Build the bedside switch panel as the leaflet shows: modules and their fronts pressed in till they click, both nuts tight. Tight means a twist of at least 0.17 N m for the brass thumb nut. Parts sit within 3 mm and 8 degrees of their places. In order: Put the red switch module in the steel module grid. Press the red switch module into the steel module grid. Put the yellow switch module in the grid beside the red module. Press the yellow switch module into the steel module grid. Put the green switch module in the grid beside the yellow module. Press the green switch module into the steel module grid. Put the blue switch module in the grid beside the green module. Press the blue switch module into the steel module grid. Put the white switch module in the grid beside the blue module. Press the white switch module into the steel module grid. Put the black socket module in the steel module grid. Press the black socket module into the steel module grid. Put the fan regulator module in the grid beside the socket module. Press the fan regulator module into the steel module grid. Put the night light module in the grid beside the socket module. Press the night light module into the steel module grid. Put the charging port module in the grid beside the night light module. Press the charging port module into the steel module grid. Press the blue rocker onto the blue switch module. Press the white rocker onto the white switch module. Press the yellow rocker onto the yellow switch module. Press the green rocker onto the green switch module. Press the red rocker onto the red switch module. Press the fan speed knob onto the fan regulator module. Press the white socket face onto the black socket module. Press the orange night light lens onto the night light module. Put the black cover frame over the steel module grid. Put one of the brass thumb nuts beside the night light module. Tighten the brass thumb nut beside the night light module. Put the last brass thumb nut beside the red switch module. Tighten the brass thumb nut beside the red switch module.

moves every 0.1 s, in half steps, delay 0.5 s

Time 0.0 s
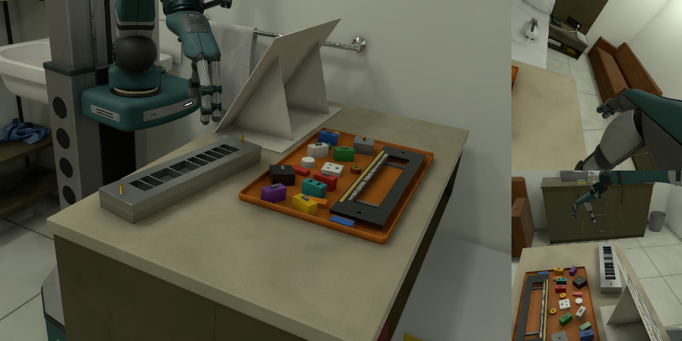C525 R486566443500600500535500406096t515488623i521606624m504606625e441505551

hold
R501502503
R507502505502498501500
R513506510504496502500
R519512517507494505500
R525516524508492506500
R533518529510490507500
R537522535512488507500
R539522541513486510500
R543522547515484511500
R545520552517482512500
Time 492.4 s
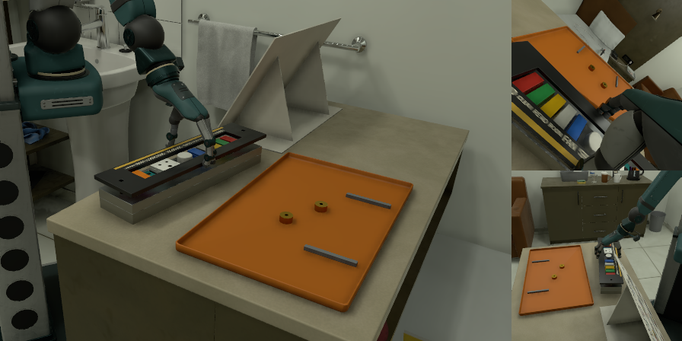C525 R477603481497600497580500440094t515494624i521602625m504603625e412480531

R500500500
hold
hold
hold
hold
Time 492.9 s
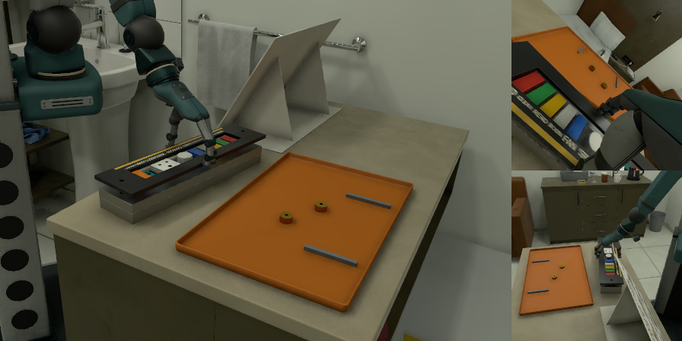C525 R477604481498600496580500440094t515494624i521602625m504603625e412480531

R500500500
R500502500
hold
R500502500
R499502502
R499502502
R499502502
R500502500
R500502500
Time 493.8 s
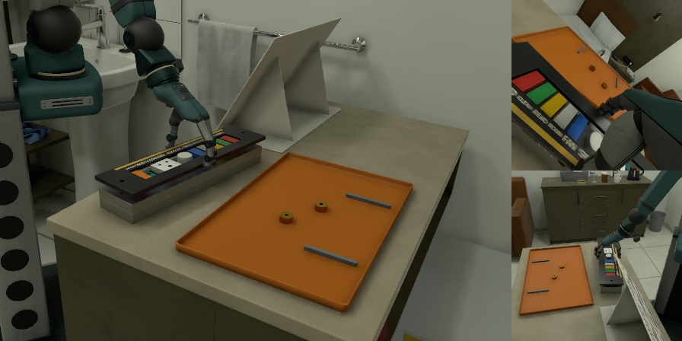C525 R477604481498600496580499440094t515493624i521602625m504603625e412481531

hold
hold
hold
hold
R500500500
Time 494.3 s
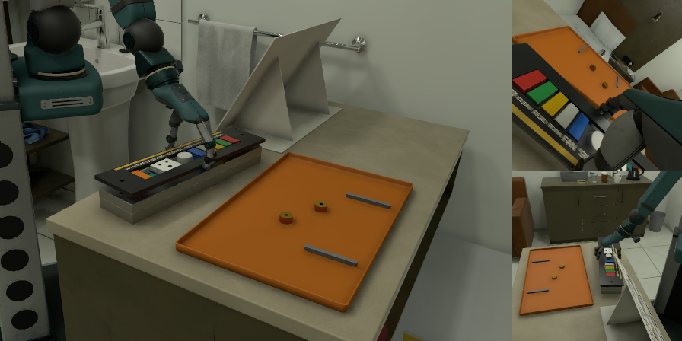C525 R477605481498600496580499440094t515494624i521602625m504603625e413481531

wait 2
R499500502
hold
R499500502502502501500
hold
R499500502t500541500m500486501
hold
R499502502
hold
R499502502500500500500
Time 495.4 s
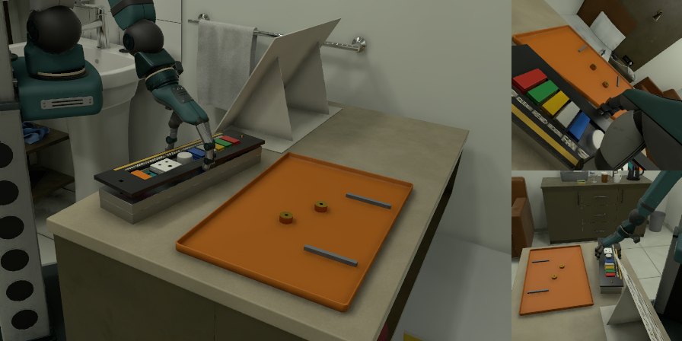C525 R476605481498600497580500440094t515494624i521602625m504603625e413481530

hold
hold
R499502502
hold
hold
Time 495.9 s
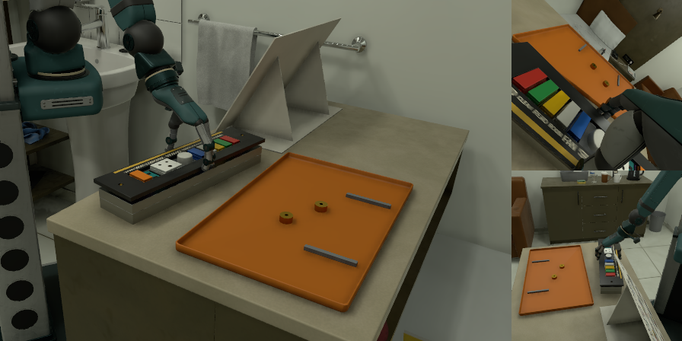C525 R476606482498600497580500439094t515494624i521602625m504603626e413481530

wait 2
R500504500
R502504501
R502504501
hold
R502506501
hold
R500508500
R500506500
hold
R502502501
R502502501
R502502501
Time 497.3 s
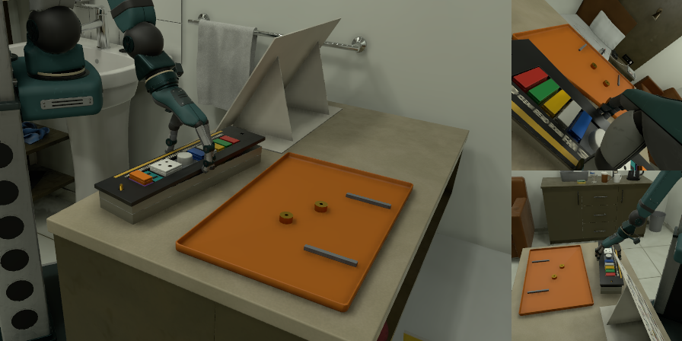C525 R476607482498600497580500439094t515493624i521602625m504603626e414481530

R502502501
R502502501
R500502500
R500504500
hold
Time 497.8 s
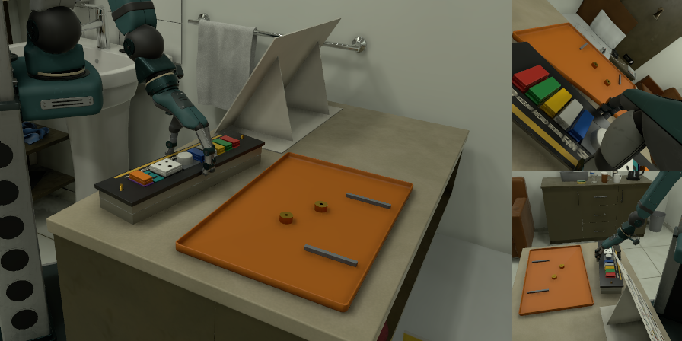C525 R476608482498600497580500439094t515493624i521602625m504603626e415482529

R500506500
R500508500
R500500500
hold
R500500500
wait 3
R500502500t501533502i500478503m500489501
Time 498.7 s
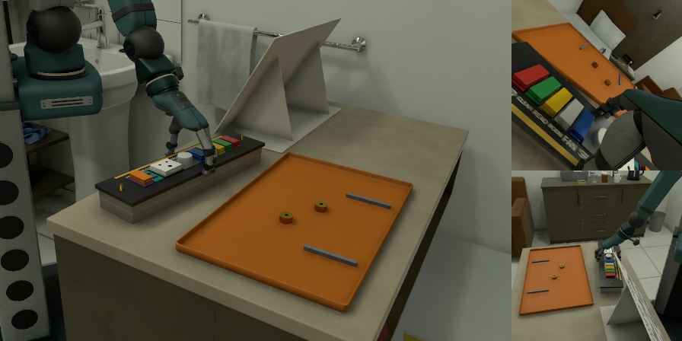C525 R476608482498600497580500439094t515493624i521602625m504603626e415482529

Rt500512502i500492502m500496501
Rt500499500i500501500m500501500
Rt500498500i500503500m500502500
Rt500497499i500503499
Rm500501500
hold
Ri500502499
Ri500503499
Ri500504499
hold
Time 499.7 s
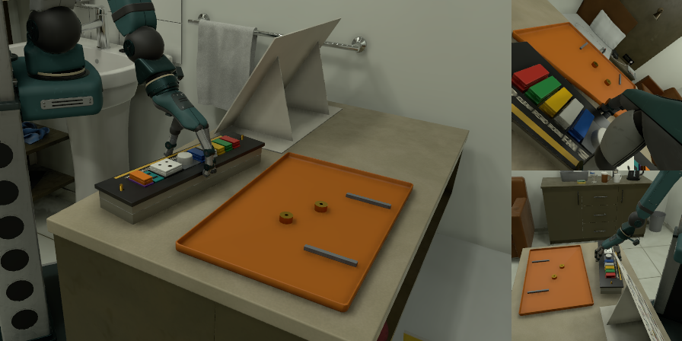C525 R476608481498600497580500439096t515490624i521605624m504605626e415482528

Rt500499500i500502499
Ri500501500
Ri500500501m500501500
hold
hold
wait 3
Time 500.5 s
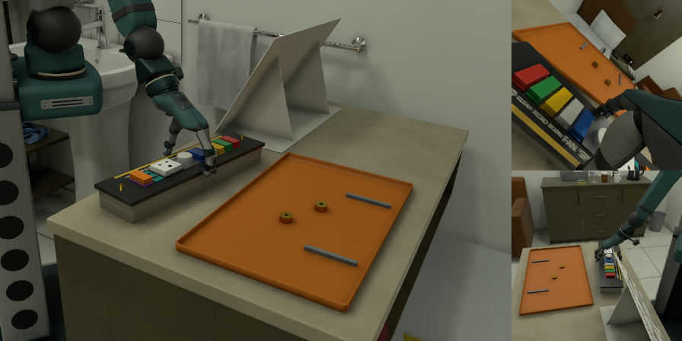C525 R476609481498600497580500440096t515488623i521607624m504605626e415482528

hold
hold
Ri500502499
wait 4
Ri500503499
hold
hold
Rt501500500i501500500
Ri500499500
hold
hold
hold
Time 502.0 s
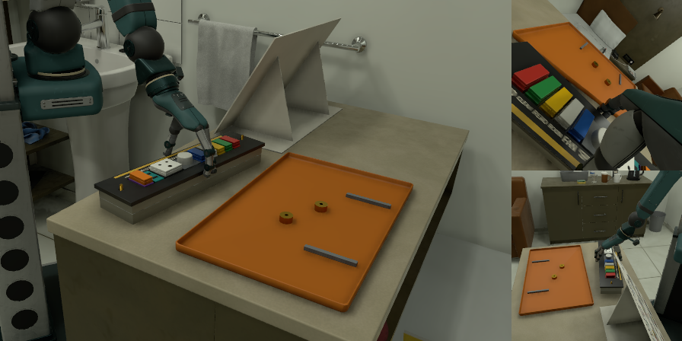C525 R476609481498600497580500440096t515488623i521607624m504606626e415482528

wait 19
R500496500
R499492502
R499486502
R499482502
R500478500
R500474500
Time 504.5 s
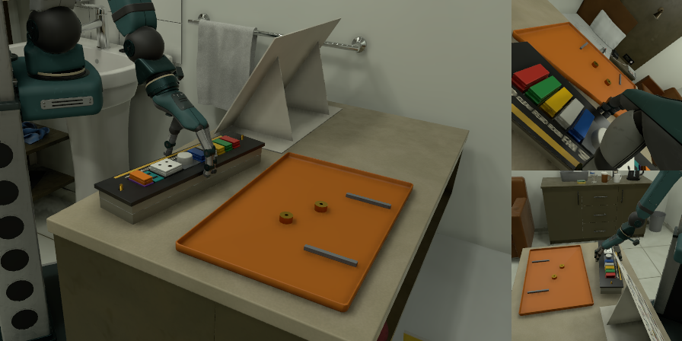C525 R476609481498600497580500440096t515488623i521606624m504606626e415482528

R500476500
R501478498
R501482498
R501486498
hold
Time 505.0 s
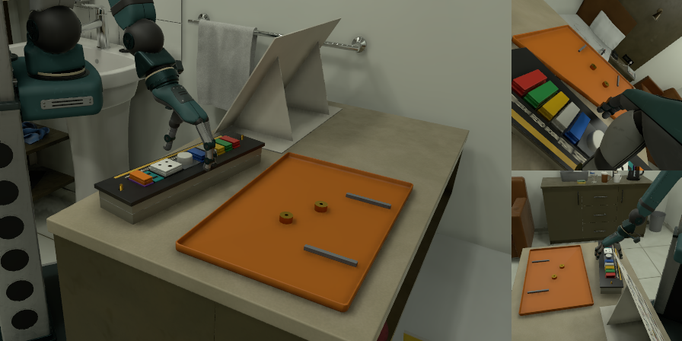C525 R476605482498600497580500440096t515488623i521606624m504606626e412481531

R500498500
hold
hold
hold
hold
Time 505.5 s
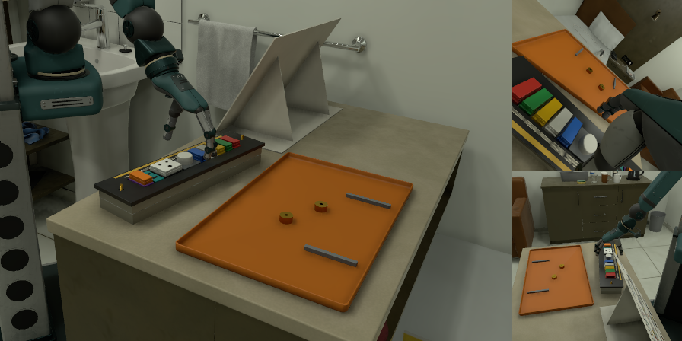C525 R476599482498600497580500440096t515488623i521606624m504606626e409479534

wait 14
Ri499500500m500494500
Ri497500500m500469495
Ri496499500m501446474
Ri496499500m502450456
Rm501472460
Ri498500500m500492476
Rm501498491
Rm500499495
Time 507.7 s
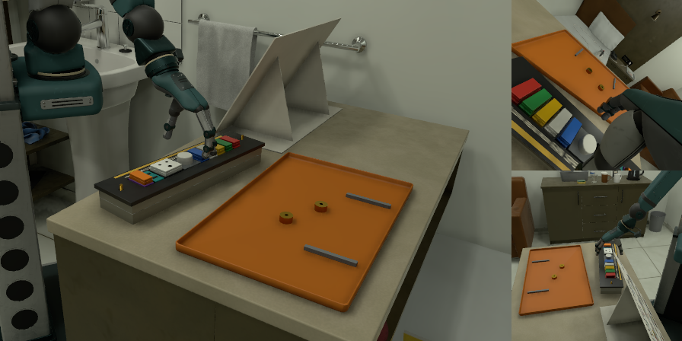C525 R476599482498600497580500440096t515488623i520606624m504594625e409479534

hold
hold
R503500497t500506501i500494501
R509500493t500518502i500483502
R517500490i499484501
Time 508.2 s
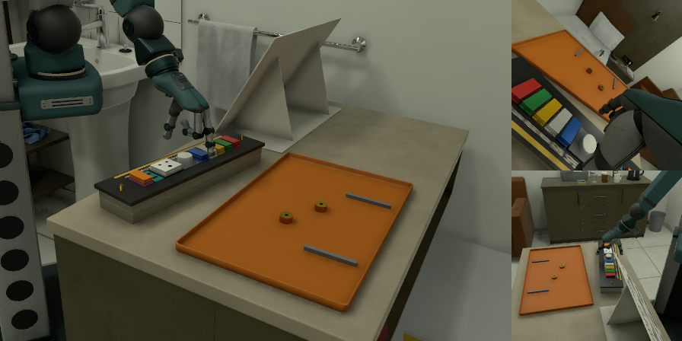C525 R476599482498600497580500440072t516488623i516606624m506544577e409479534

R523500486t499513500i499487500
R530500480501502498500t500512500i500489500
R534500475t499513500i500488500
R541500470t500513500i500488500
R547502466t500510500i500489500
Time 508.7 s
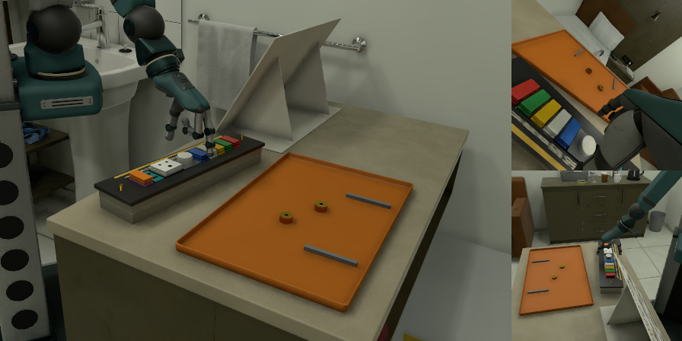C525 R477599481498600497580500440060t516495624i516597625m506543574e409479534

R553502462501502498500t500507500i500495500
R557500459t500502500i500496500
R557498457t500499500i500498500
R559498458501500498500t501504499i501493499
R559502458501502498500t500501500i500499500
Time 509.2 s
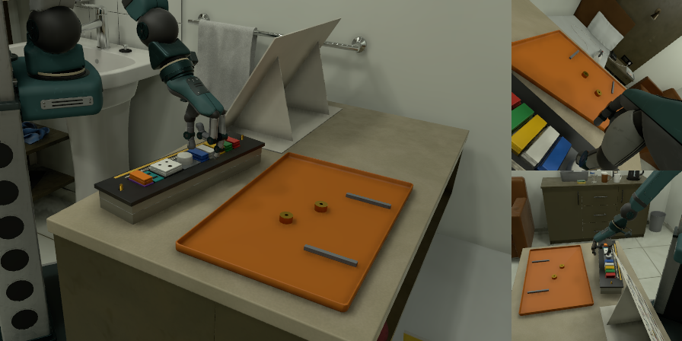C525 R486599475498600498579500439028t515517625i515576625m506543574e415482529

R559506458t500502500
R557512459
R553516462
R548522464
R545524467
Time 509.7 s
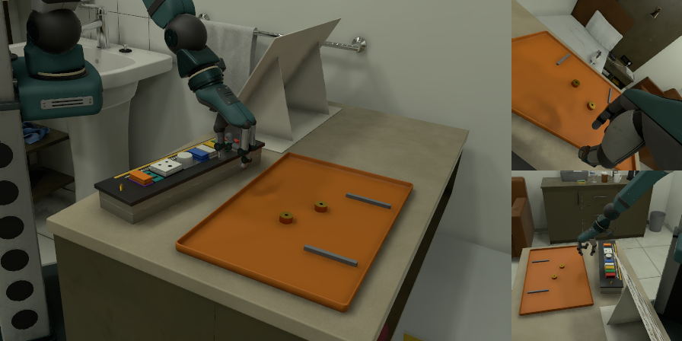C525 R501599464499600499579500438018t515523624i515569625m506543574e425488521

R538524473501502498500
R534522477
R526518480
R522514483
R515508489
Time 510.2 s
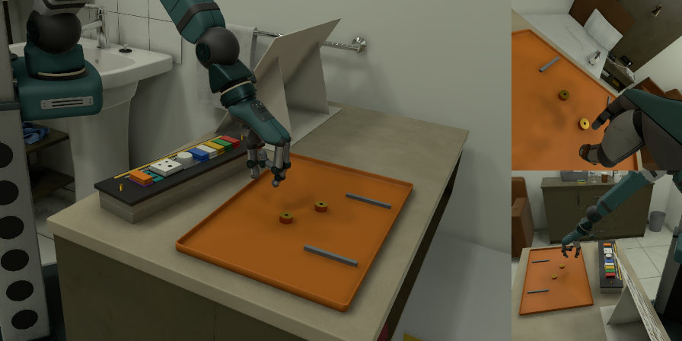C525 R515603454499600500578500438017t515525624i515569626m506543574e435498513

R509504493
hold
hold
hold
R500502500
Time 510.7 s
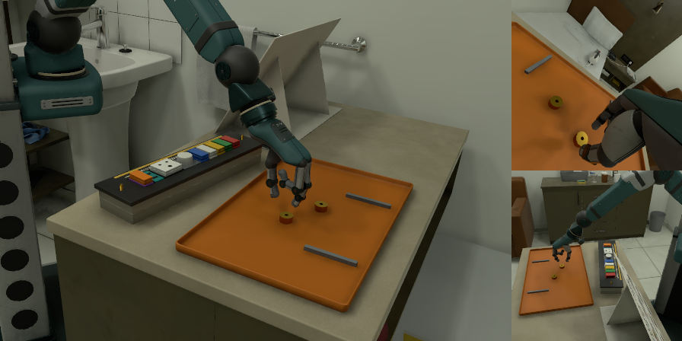C525 R524608448500600500578501437017t515525624i515569626m506543574e442506508

R498506499
R497510501
R497510501
R497510501498498499500
R497510501
R498510499500500500500
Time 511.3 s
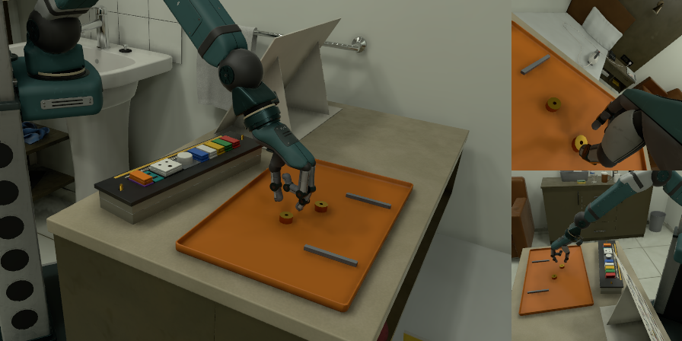C525 R525609447500600500578500437017t515525624i515569626m506543574e443507508

R498512499
R498512499
R500510500
R500510500
R500508500
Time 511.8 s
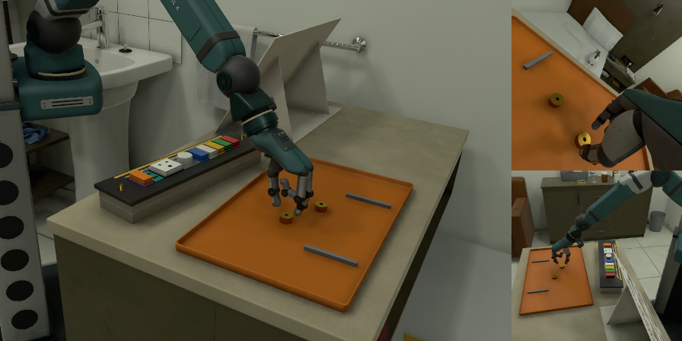C525 R524612447500600499578499438017t515525624i515569626m506543574e443508507

R499506502
R499504502
hold
R502502501
R502504501
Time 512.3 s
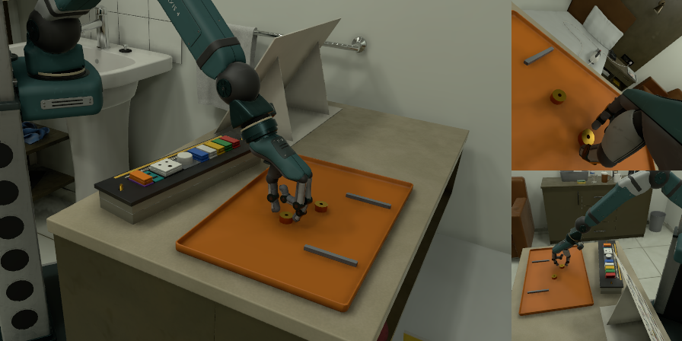C525 R524615447500600500578500438017t515525624i515569626m506543574e444510506

R500504500
R500504500
R498504499
R498504499
R498504499
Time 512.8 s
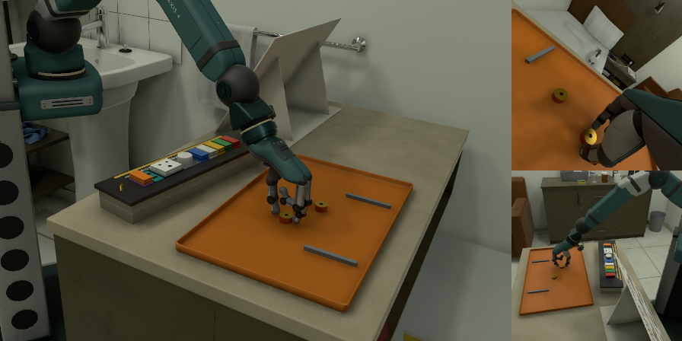C525 R524616447500600500578500438017t515525624i515569626m506543574e444510506

hold
R500500500
hold
hold
hold
hold
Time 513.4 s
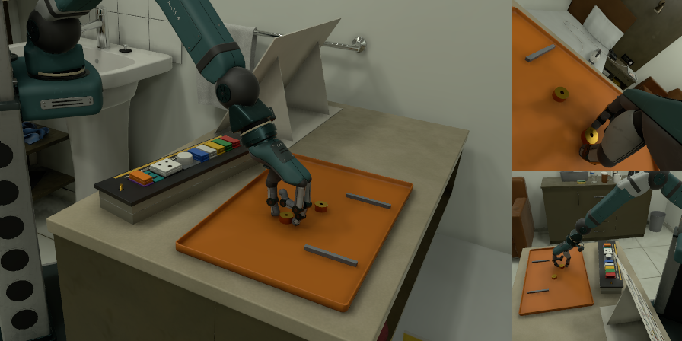C525 R524617447500600499578500438017t515525624i515569626m506543574e444511506

Ri499500500
R499500502t500505500i500495500
hold
Rt500505500i500494500
R500500500t500504500i500494500
Rt500501499i500497499
R500500500t500505499i501493498m500500499
Rt501511497i502489496m500500497
Rt501514496i502487496
Rm500500497
Rt501514496m500500497
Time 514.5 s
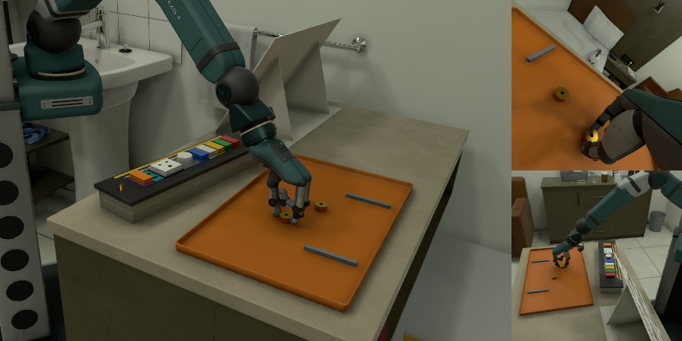C525 R524616447500600499578499438010t515529625i515565626m506543574e444510506

Rm500500497
Rm500500497
hold
Rm500500497
R500498500
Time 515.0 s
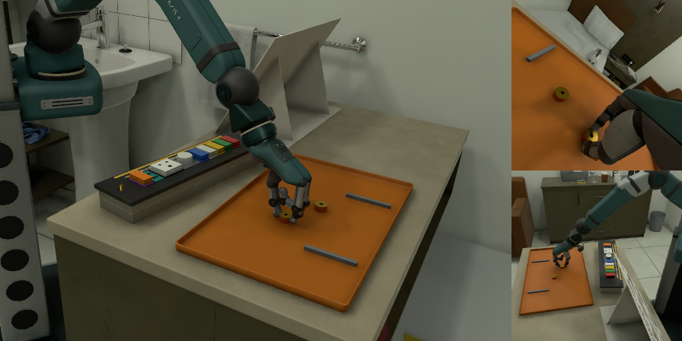C525 R524616447500600500578500438008t515530624i516563625m506543571e444510506

R500494500m500500497
R500486500
R500480500
R500476500m500501499
R499472502
R495468502
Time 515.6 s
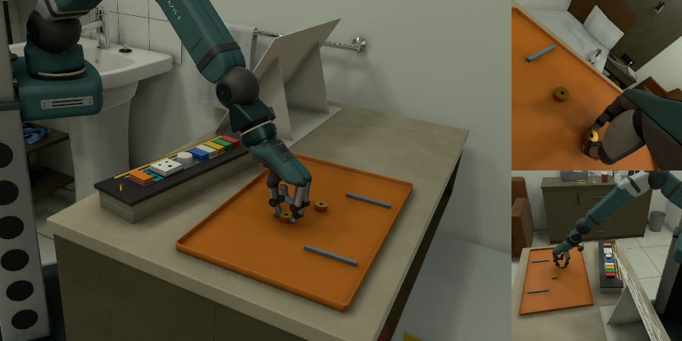C525 R524616447500600500578500438008t515530624i516563625m506543566e444510506

R489464500500502500500
R478464500
R467466501502504501500
R456474501503508499500
R448482500501508498500
